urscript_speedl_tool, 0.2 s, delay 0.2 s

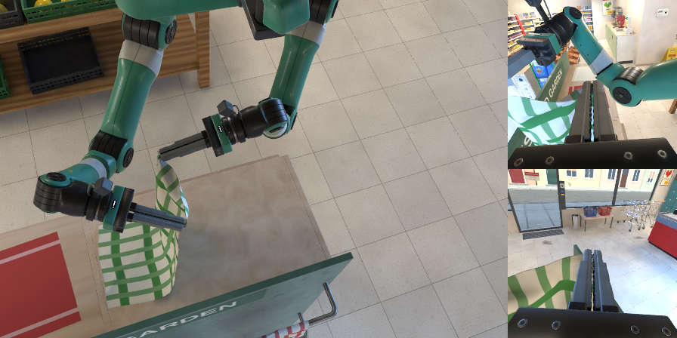R -78 941 344, 97 21 -15, -16 0 -99, 2. L -115 953 507, -92 18 -34, -34 0 94, 2. Base. Camera 2488, 7 89 45, 100 -8 0

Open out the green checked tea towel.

speedl(in_tool([-0.113, -0.068, 0.193, 0.24, -0.30, -0.06]), a=5) # right
rq_move(253) # right
speedl(in_tool([-0.198, 0.002, -0.109, 0.03, -0.30, -0.01]), a=5) # left
rq_move(238) # left
set_base([0.000, 0.000, 0.00])
